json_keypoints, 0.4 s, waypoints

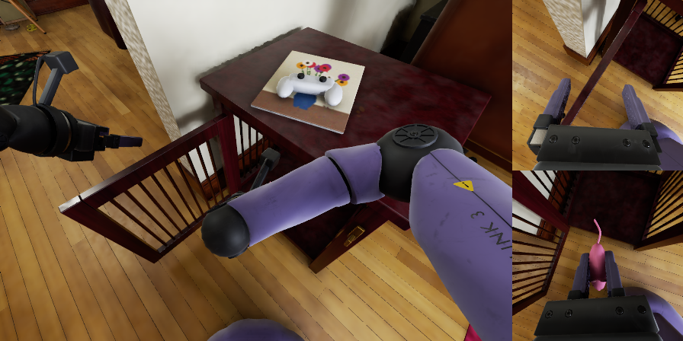R 419 -8 516, 62 -26 -74, -37 -93 2, 18. L 496 262 624, 64 -23 -73, -34 -94 0, 68. Camera 217 2 907, 58 0 -82, 0 -100 0
{"right": {"points": [345.1, 23.6, 605.2, 426.1, 10.1, 515.7, 412.1, -25.4, 516.5]}, "left": {"points": [419.0, 288.9, 711.6, 481.1, 220.4, 623.4, 510.6, 302.8, 623.7]}}

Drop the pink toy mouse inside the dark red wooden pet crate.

{"right": {"points": [359.5, 8.1, 507.4, 449.8, -37.7, 440.5, 438.2, -68.0, 455.0]}, "left": {"points": [419.0, 288.7, 711.3, 481.1, 220.0, 623.2, 510.8, 302.8, 623.5]}}
